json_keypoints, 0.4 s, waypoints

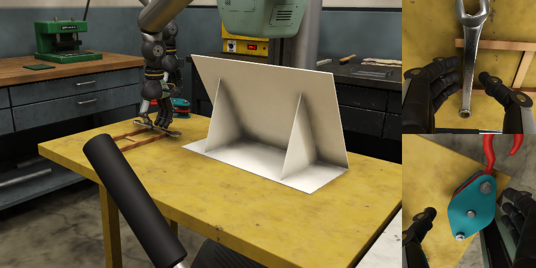R 308 -178 940, 0 0 -100, -67 -74 0, 99, tips 0 -59 145, 23 58 147, 0 58 147, -23 58 147. L 435 11 894, 0 -1 -100, 94 34 0, 27, tips 0 23 145, 23 -21 147, 0 -21 146, -23 -21 146. Base. Camera 864 1139 1263, -44 -84 -32, -89 46 0
{"right": {"points": [308.0, -177.7, 1059.7, 347.8, -133.4, 939.6, 267.5, -221.8, 939.8], "thumb": [0.0, -59.5, 145.4], "index": [23.0, 57.6, 146.9], "middle": [0.0, 57.7, 146.9], "ring": [-23.0, 57.9, 147.0]}, "left": {"points": [435.4, 11.6, 1013.6, 457.5, 18.9, 893.6, 413.4, 2.8, 893.7], "thumb": [0.0, 23.3, 144.7], "index": [23.0, -21.3, 146.6], "middle": [0.0, -21.3, 146.4], "ring": [-23.0, -21.2, 146.4]}, "base": [0.0, 0.0, 0.000]}

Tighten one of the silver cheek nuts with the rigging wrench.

{"right": {"points": [308.0, -177.7, 1059.7, 347.9, -133.3, 939.6, 267.4, -221.9, 939.7], "thumb": [0.0, -59.8, 145.3], "index": [23.0, 58.0, 146.8], "middle": [0.0, 58.1, 146.9], "ring": [-23.0, 58.2, 147.0]}, "left": {"points": [437.0, 11.1, 1004.8, 456.8, 18.4, 884.4, 412.7, 2.4, 885.3], "thumb": [0.0, 23.2, 144.8], "index": [23.0, -21.4, 146.6], "ring": [-23.0, -21.3, 146.4]}}
